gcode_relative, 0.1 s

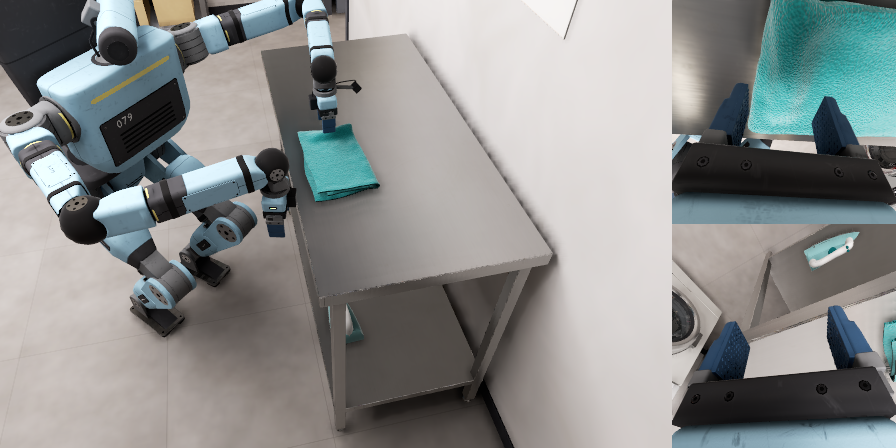R 691 -97 985, 0 0 -100, -50 87 0, 80. L 555 322 967, 4 -3 -100, 70 -71 5, 66. Camera 1281 -736 1887, -37 57 -73, 84 54 -1

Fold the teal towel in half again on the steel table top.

T2 G91 G1 X4.5 Y-4.6 Z12.8 A0.4 B0.5 C0.0 S65.8
